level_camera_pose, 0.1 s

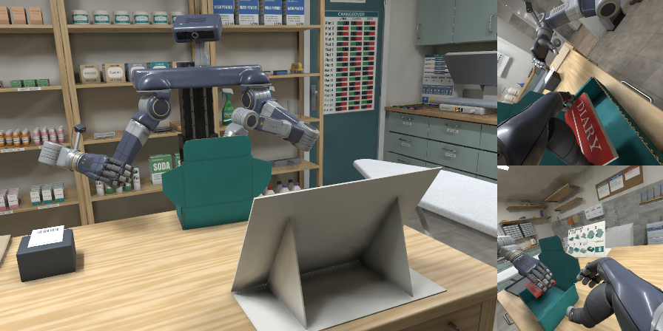R -374 313 1180, 78 51 35, 53 -26 -80, 50, tips 15 14 124, 21 79 126, 4 79 126, -12 80 122, -28 81 110. L -122 380 1250, 5 97 -22, 96 2 28, 96, tips 14 22 118, 21 -113 120, 5 -113 122, -12 -110 120, -28 -106 100. Base. Camera 1347, -1 25 97, 100 3 0
R407578545578551535553474420050t500500500i500500500m500500500r500500500l500500500 L470595563505597478596502528096t500500500i500500500m500500500r500500500l500500500 B500500500

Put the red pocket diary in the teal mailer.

L468601562t499489503i499515505m500508501r501502500
